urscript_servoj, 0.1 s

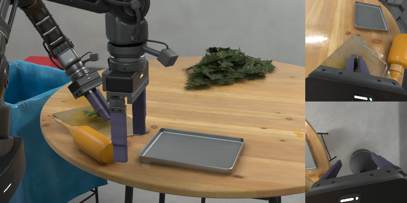R joints -48 32 -15 89 -9 71 38, 459 47 993, 0 0 -100, 0 -100 0, 110. L joints 113 29 26 98 33 54 -132, 203 628 786, 62 -17 -77, -27 -96 0, 15. Torso joints 505. Camera 719 -776 1402, -24 90 -36, 97 25 -2
servoj([-0.8376, 0.5619, -0.2642, 1.5529, -0.1561, 1.2479, 0.6643]) # right
rq_move(0) # right
servoj([1.9739, 0.5035, 0.4620, 1.7044, 0.5688, 0.9445, -2.3028]) # left
rq_move(221) # left
set_torso([0.505])

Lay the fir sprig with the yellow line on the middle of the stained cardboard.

servoj([1.9594, 0.5289, 0.4285, 1.7025, 0.5798, 0.9326, -2.3372]) # left
rq_move(229) # left
